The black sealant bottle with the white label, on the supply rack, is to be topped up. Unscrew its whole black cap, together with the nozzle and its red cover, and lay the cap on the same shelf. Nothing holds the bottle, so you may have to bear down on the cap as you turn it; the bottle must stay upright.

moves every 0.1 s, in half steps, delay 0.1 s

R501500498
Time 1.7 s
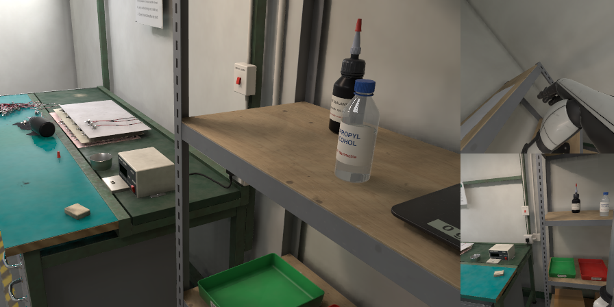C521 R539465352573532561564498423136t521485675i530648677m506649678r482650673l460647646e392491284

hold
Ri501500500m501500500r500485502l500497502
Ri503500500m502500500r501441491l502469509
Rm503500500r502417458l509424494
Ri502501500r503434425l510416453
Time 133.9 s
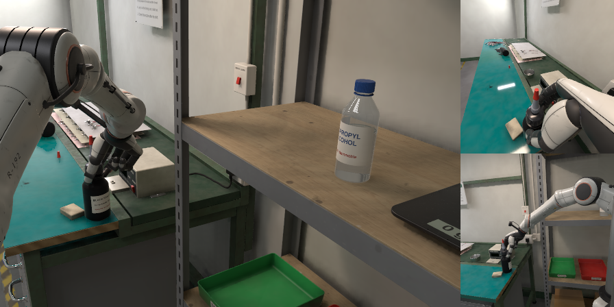C521 R410619523451587502517507598043t522533676i534597678m509599678r486557594l469555585e438522392

Rt500498500i500499500m500498499
Rt500505498i499498498m500495498r500500498l501500498
Ri498497498r500501496l501501496
Rt501511498i499493498m500491498r500500496
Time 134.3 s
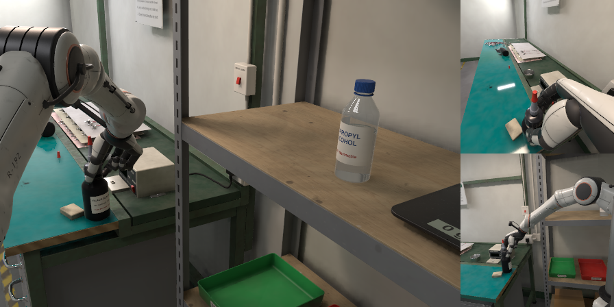C521 R410619523451587503517507598039t521535676i534593678m509598678r486557592l470555584e438522392

Rt502511498i499492499m500490498r500501496l500501497
Rt502512498r500501497l500501497
Rt502513498m499490497r500501497
Rt502514497i499492498l500500498
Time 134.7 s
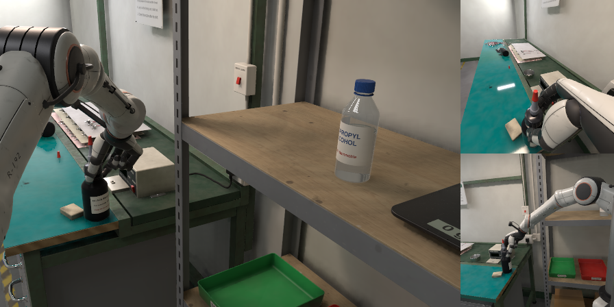C521 R410619523451587503517506598037t521536676i534592679m510596679r486558587l470557579e438522392

Rt502515497m499490497r499501498
hold
Rt502517496i499490497m499489496r500501498l501501498
R501500496
R502506494499500504500t503519496m499488496
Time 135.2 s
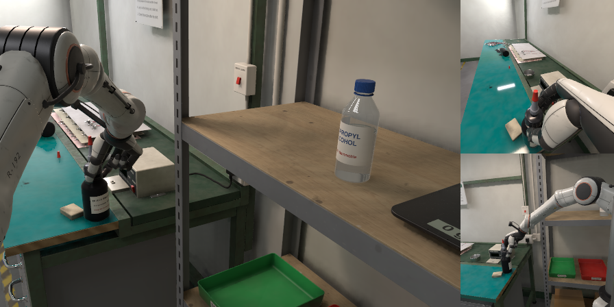C521 R410619523451587503517506598036t521536676i534591678m509596678r486559584l470558576e438522392

R504512493502500510500
R506514489505502519500t503521495i498489497m499487496r499501498l500500499
R508514491505506525500
R506512492503504518500t502523494i498488496l500500498
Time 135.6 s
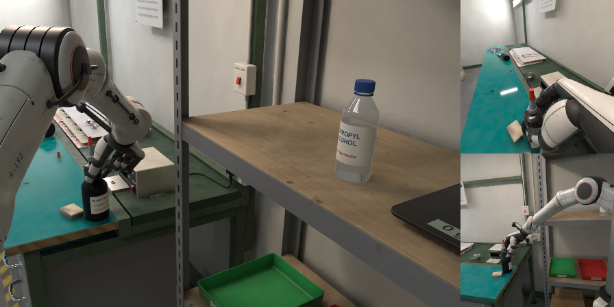C521 R411620523441580509519503598036t523536676i534591678m509595677r486560582l469558575e441522392

hold
Rt501525493i498487496m500487496r500501499l501501499
hold
R497508495494500501500t501527493i497486496m499486496r500501498l500501499
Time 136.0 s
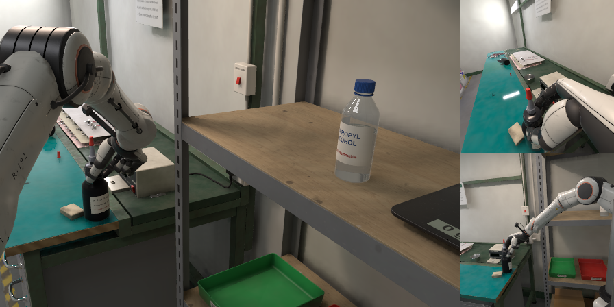C521 R411620522440579509519503598036t523536676i535591678m509595677r486561582l469559574e442522392

R493502496492498491500
R491496498490496481500t501521495i498489497m499489497
R494496498492498485500t501507499i500496499m500496499r500500501
Rt502499500i501501500m500500499l501500501
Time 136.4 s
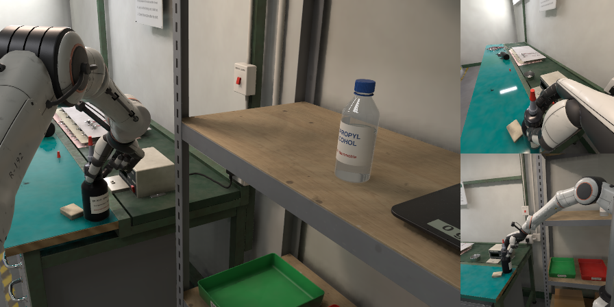C521 R410619523448586504517506598036t521535676i534591678m509596678r486561581l469559573e439522392

Rt501499500i501502500m500501500
Rt501499500i500502500m500502500
R501496498t501498500i500502500m500503500
Rt501495500i500507500m500506500r500499502l500499501
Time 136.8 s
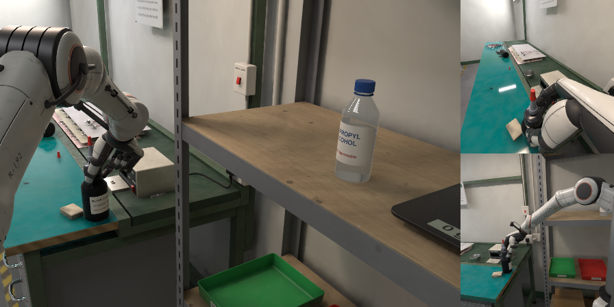C521 R410620522448586503517507598041t522533677i535594678m509598677r486561582l469559574e439522392

Rt500489500i499514500m500511500r500498506l500499502
Rt499489500i499515500m500511500r500500505l501497505
Rt499494500r500498507l501499504
Rr500497505
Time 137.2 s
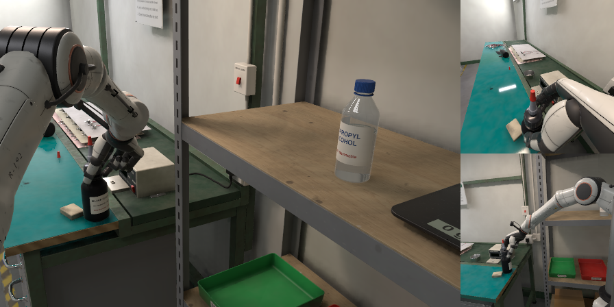C521 R410619523448586503517507598067t522522677i534610678m509610678r486559588l469557579e439522392

Rr500498505l500500502
R500498497501498498500l500500502
R500494497501492493500r500500502l500500502
R498490499500486487500l500500502
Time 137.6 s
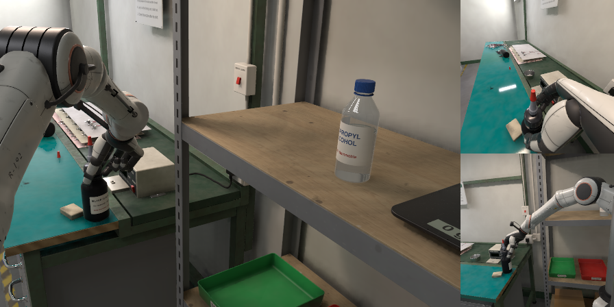C521 R410619522450587502515506599068t522522677i534611678m509611677r486557593l469557581e439522392

R497482497505482481500l500500502
R495476496509480476500
R494468495512480473500l501499501
R494466495513480475500l501499501
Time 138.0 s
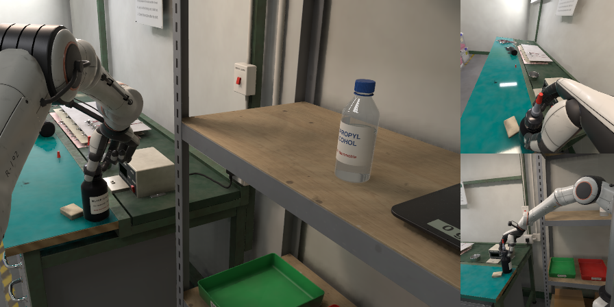C521 R410614522468595502499497600068t522522677i534611678m509611677r486557594l469556583e437520391

R492468494515478476500l501499501
R495472493515476476500
R498482496509474479500l500500501
R497490497506470484500i500499500
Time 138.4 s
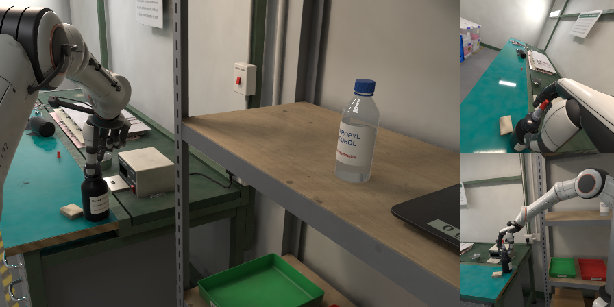C521 R409609522483598506478490597068t522522677i534611678m509611677r486557594l470556584e435516389

R498496499505466488500t500501500m500499501
R500496497505466491500t500502500i500497500m500498501
R501496498504466493500t500504500m500499500r500500499l501500500
R501498498502466494500t500502500i500497500m500497500r500501500
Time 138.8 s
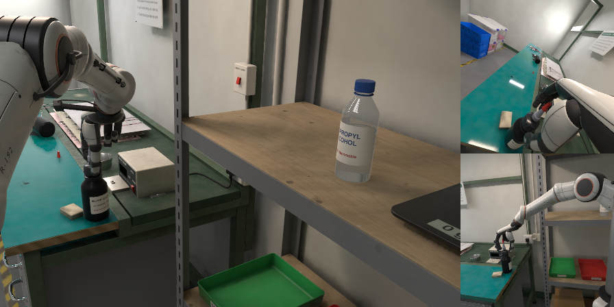C521 R409609522489599506455490589064t522524677i534609678m509609678r486557594l470556585e436520391

R503498497504466495500t500503500
R501498496504466498500t500507499i500496499m500495499r500501497l500500497
R500498497504472498500t500501500i500498500m500499500r500499500l500499500
R501498498501478498500i499500500r500499501
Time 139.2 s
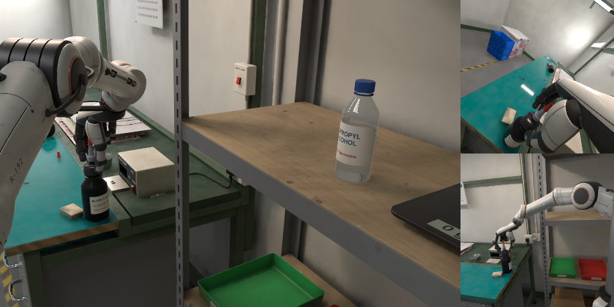C521 R409609522492599507434490575055t522529676i534605678m509605678r486557592l470556583e438527395

R503498497500488500500i500501500l500500502
Rt500499500
hold
hold
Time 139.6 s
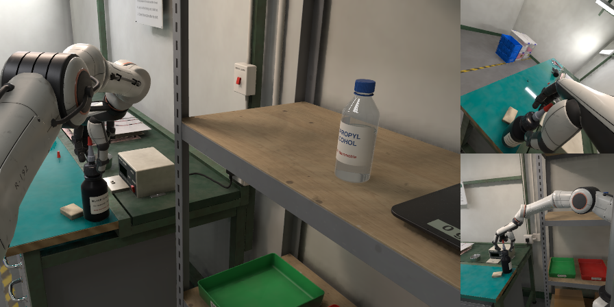C521 R409609522492599506430490571058t521527677i534606678m509606678r486557594l470556585e439530396

R498498496t500503500i500498500m500497500
R495498493i500499500m500498499
Rt500512498i499495499m500494498r500501497l501500497
Rt500504500i500496500m500495500r500501500l501500500
R503496497t500506501i500491501m500491501r500500501
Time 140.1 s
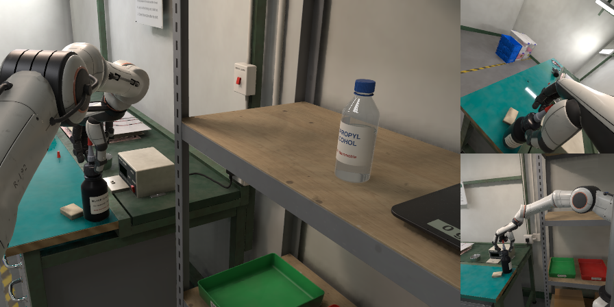C521 R408610522492599506431490571046t522534676i533602677m509601677r486557592l470556583e438530396

Rt500507501i500490501m500490501l500500501
Rt500503500i500496500m500499500
Rt501510497i500497498m500496498r500500497l500500498
Rt501520494i499493497m499491496r500500496l501500496
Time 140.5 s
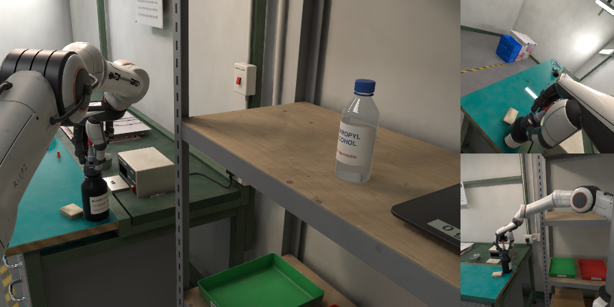C521 R409609522492599506431490571037t522537677i534595678m509596678r486557594l470556584e439529396

R501500496t502525493i498489497m499487495r500500496
R502514494r500500496l501501496
R502532491t502524493i499488497m500485495r500500496l501501496
R503546490r500500496
